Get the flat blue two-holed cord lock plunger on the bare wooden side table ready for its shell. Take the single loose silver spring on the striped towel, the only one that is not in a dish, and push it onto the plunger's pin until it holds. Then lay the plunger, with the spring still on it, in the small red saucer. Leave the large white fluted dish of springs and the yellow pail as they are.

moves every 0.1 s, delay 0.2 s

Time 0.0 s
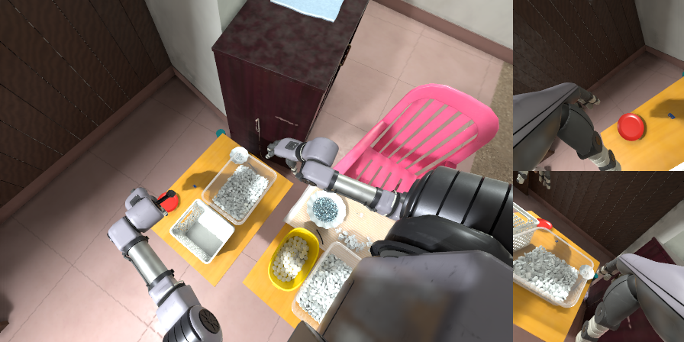C569 R524698334500600500421500562096t515488623i526605624m505606625r484606622l460602603e606638269 L409705298500600500579500438096t515512623i526395624m505394625r484394622l460398603e469640213 E448569

hold
E507500
E526500
E555500
E587500
E616500
E641500
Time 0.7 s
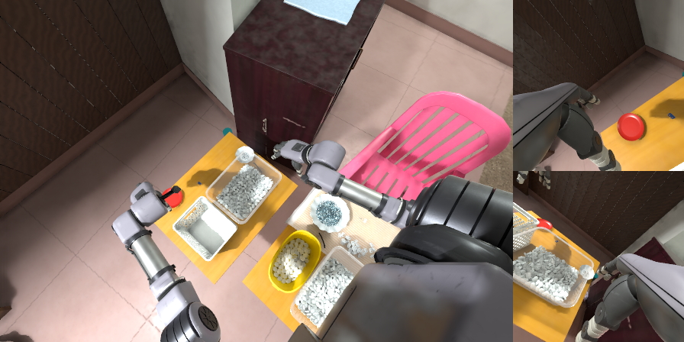C569 R529698332500600500425500566096t515488623i526605624m505606625r484606622l460602603e608638264 L412705303500600500575500434096t515512623i526395624m505394625r484394622l460398603e468640215 E453569

E659500
E667500
E665500
E655500
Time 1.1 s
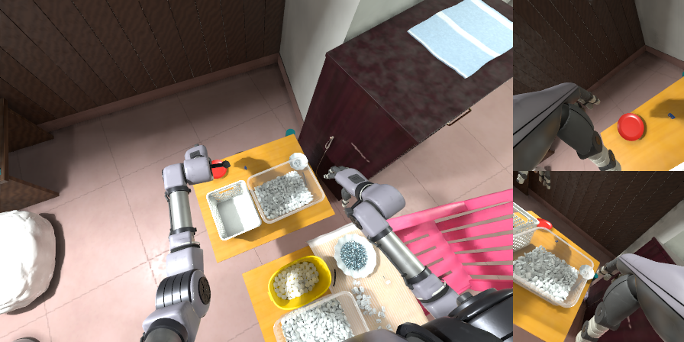C569 R569694315500600500464500593096t515488623i526605624m505606625r484606622l460602603e608634218 L452701342500600500536500407096t515512623i526395624m505394625r484394622l460398603e461636239 E483569

E638500
E613500
E581500
E547500
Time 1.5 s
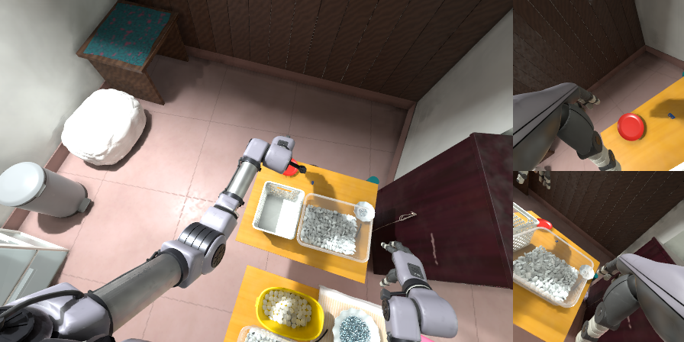C569 R602699249500600500531500595096t515488623i526605624m505606625r484606622l460602603e571638149 L528706344500600500469500405096t515512623i526395624m505394625r484394622l460398603e470641258 E522569

hold
hold
hold
hold
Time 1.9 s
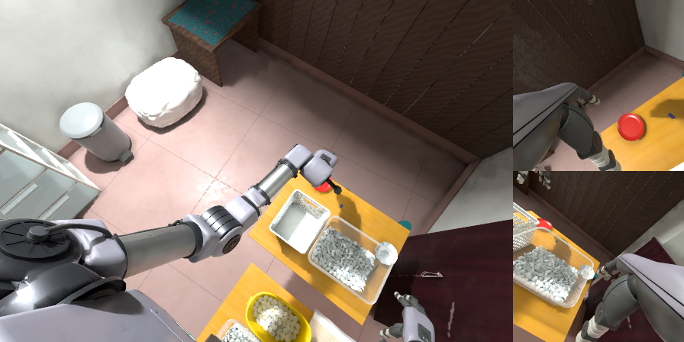C569 R598698211500600500561500579096t515488623i526605624m505606625r484606622l460602603e535637128 L562704326500600500439500421096t515512623i526395624m505394625r484394622l460398603e477639265 E538569

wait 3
Lm500508500r500502500
Lm500530494r502525500l502510504
Lm500553474r505555484l508539504
Li500501500m500551453r504559458l512561482
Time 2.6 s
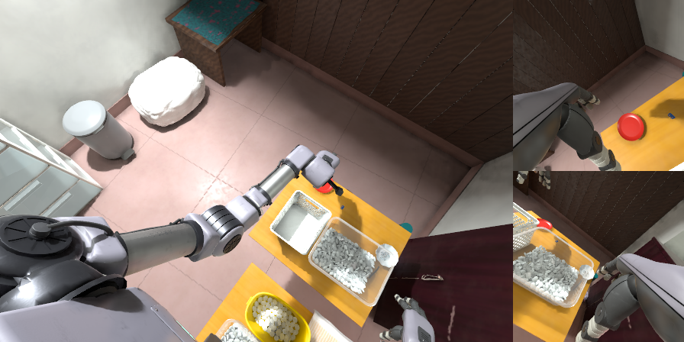C569 R598698210500600500562500578096t515488623i526605624m505606625r484606622l460602603e533637127 L563704325500600500438500422096t515512623i526395624m505399625r484395622l460398603e478639265 E538569

Lm500530457r502538446l510551455
Lm500510475r500511464l504524457
Lm500501492r500502484
Lm500501498r500501495l500501494
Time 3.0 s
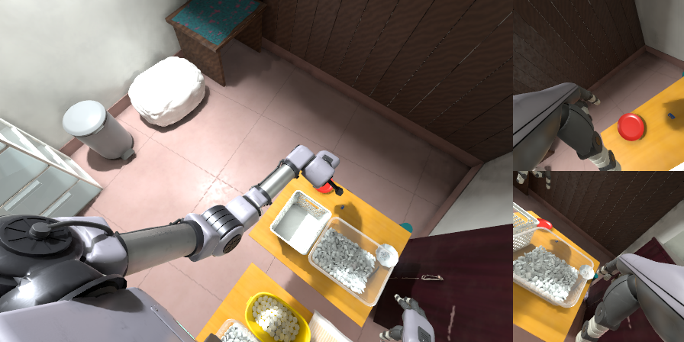C569 R598698210500600500562500578096t515488623i526605624m505606625r484606622l460602603e533637127 L563704325500600500438500422071t515512623i526396625m505455579r489459575l473463575e478639265 E538569

Lr500501497l500500496
B498498496
B495494488
Ll500500499 B491490479
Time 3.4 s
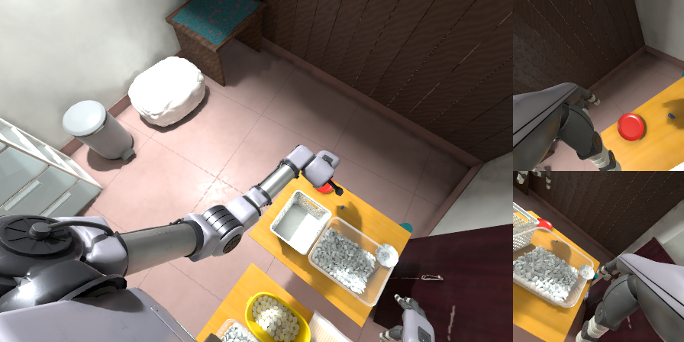C569 R598698209500600500562500578096t515488623i526605624m505606625r484606622l460602603e533637127 L563704325500600500438500422071t515512623i526396624m505457575r489460566l473463561e478639265 E538569

B487486471
B483482463
B480478456
B477475449
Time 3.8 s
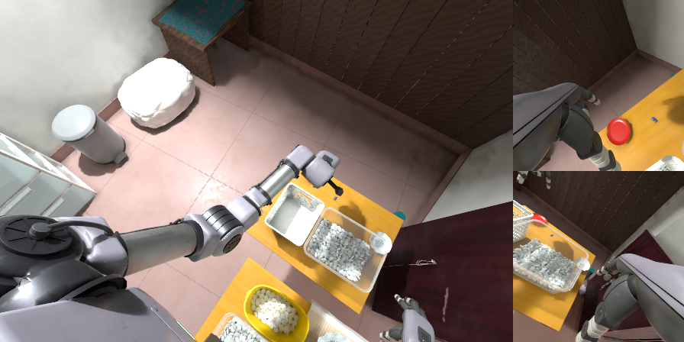C569 R599699209500600500563500578096t515488623i526605624m505606625r484606622l460602603e535638129 L565705325500600500437500422071t515512623i526396624m505457575r489460566l473463560e478640267 E538569

B474473443
B470470435
B468468431
B465465425
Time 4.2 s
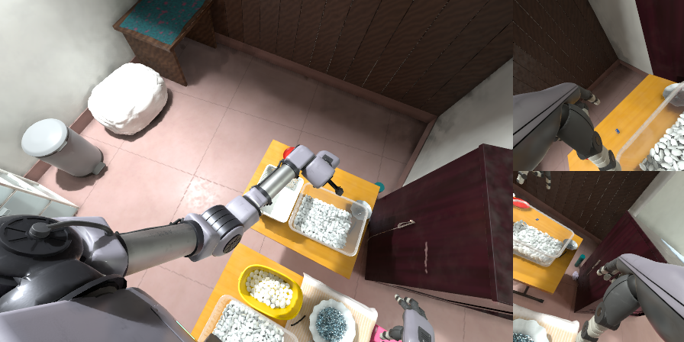C569 R598699207500600500563500577096t515488623i526605624m505606625r484606622l460602603e533638129 L565705323500600500437500423071t515512623i526396624m505457575r489460566l473463560e477640267 E538569

B464464422
B462463419
B460461415
B459460413
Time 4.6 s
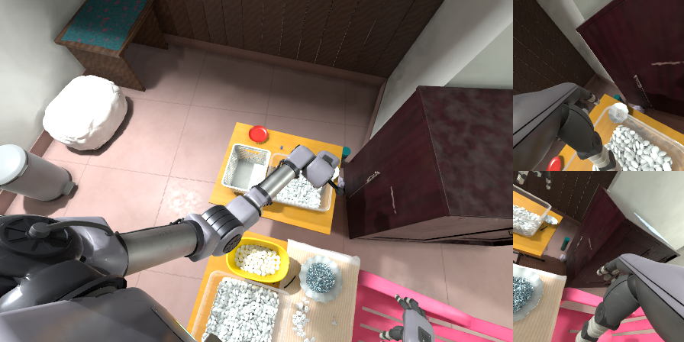C569 R604697210500600500564500577096t515488623i526605624m505606625r484606622l460602603e539636133 L571703326500600500436500423071t515512623i526396624m505457575r489460566l473463560e482638270 E538569

B459460413
B458459411
B458459412
B459460413
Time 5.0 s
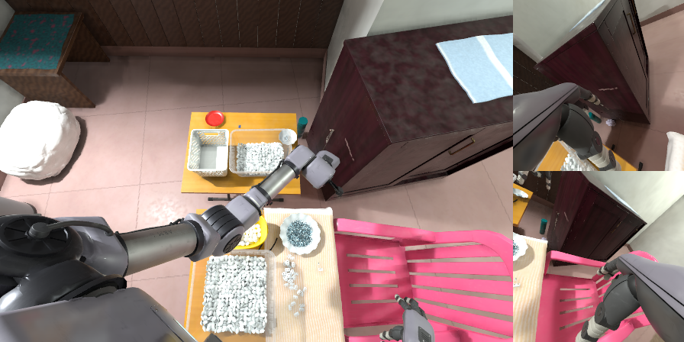C569 R599698205500600500565500576096t515488623i526605624m505606625r484606622l460602603e534638129 L568705322500600500435500424071t515512623i526396624m505457575r489460566l473463560e478640267 E538569

B461462416
B462463420
B464464424
B466466426
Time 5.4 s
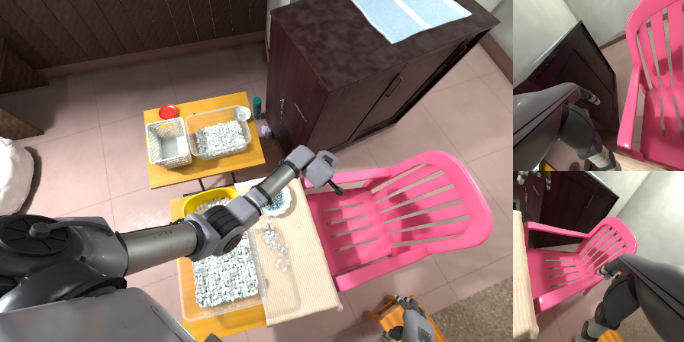C569 R602698207500600500563500577096t515488623i526605624m505606625r484606622l460602603e538637130 L569705322500600500437500423071t515512623i526396624m505457575r489460566l473463560e480640267 E538569

B469468431
B471471437
B474473444
B477476450
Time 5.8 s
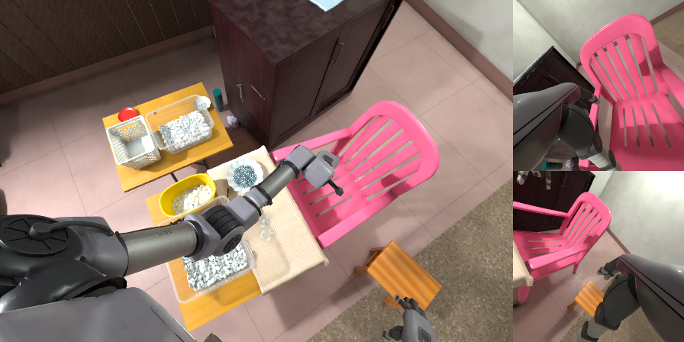C569 R597697209500600500563500577096t515488623i526605624m505606625r484606622l460602603e533636131 L564704325500600500437500423071t515512623i526396624m505457575r489460566l473463560e476638269 E538569

B481480458
B485484465
B489487473
B492491481
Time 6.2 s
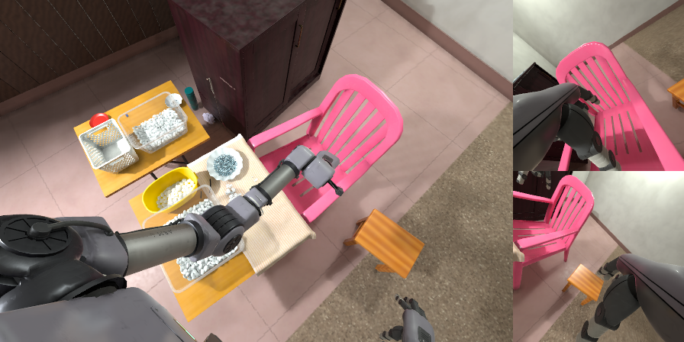C569 R605698211500600500563500577096t515488623i526605624m505606625r484606622l460602603e539638132 L571705326500600500437500423071t515512623i526396624m505457575r489460566l473463560e484640270 E538569

B495495490
hold
hold
hold
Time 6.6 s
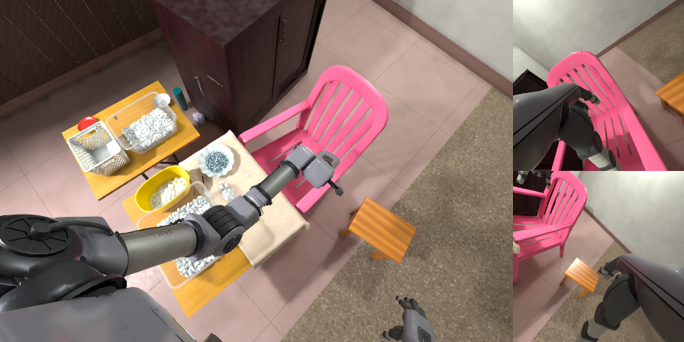C569 R596699211500600500562500578096t515488623i526605624m505606625r484606622l460602603e531638129 L562705326500600500438500422071t515512623i526396624m505457575r489460566l473463560e476640267 E538569

hold
hold
hold
hold
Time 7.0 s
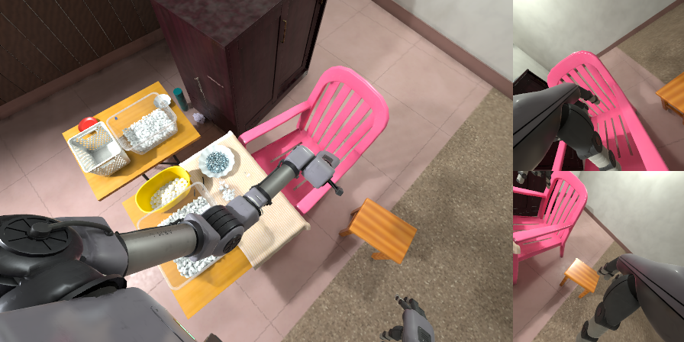C568 R596699211500600500562500578096t515488623i526605624m505606625r484606622l460602603e532638129 L562705326500600500438500422071t515512623i526396624m505457575r489460566l473463560e476640267 E538569

R499491507502499499500
R498480514505498498500
R496467522508496496500
R494460526510495495500
R492456526511495495500
